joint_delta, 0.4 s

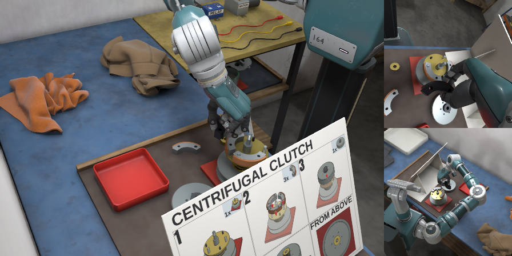R joints 98 24 -95 82 123 -81 -71, 514 14 185, 11 -15 -98, -59 79 -18, 16, tips 15 32 124, 24 63 125, 7 63 125, -10 43 56, -22 42 51. Torso joints 630. Base. Camera 1025 413 743, -54 -52 -66, -73 68 6

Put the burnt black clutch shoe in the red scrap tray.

R472513475332496534503485t501519493i499492497m499491496r500500500l500500500 T497 B500500500
